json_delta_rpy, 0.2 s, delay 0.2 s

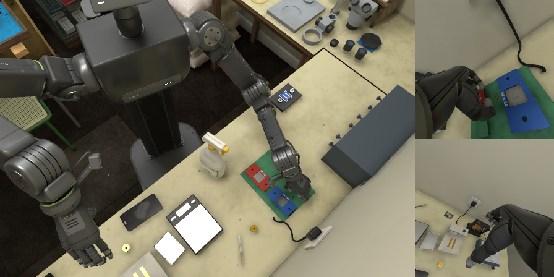R 514 -241 1283, 0 0 -100, 100 0 0, 81, tips 13 -10 103, 18 89 104, 3 89 105, -11 90 102, -24 88 86. L 573 326 862, 0 0 -100, -88 -48 0, 13, tips 14 -21 91, 14 -57 91, 5 -36 62, -9 -34 55, -18 -33 50. Base. Camera 683 -76 1903, -39 19 -90, 44 90 0

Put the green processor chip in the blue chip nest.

{"left": {"position": {"x": 2.0, "y": -0.2, "z": -11.4}, "rotation": {"roll": 0.0, "pitch": 0.1, "yaw": -0.7}, "grip": 0.17}}
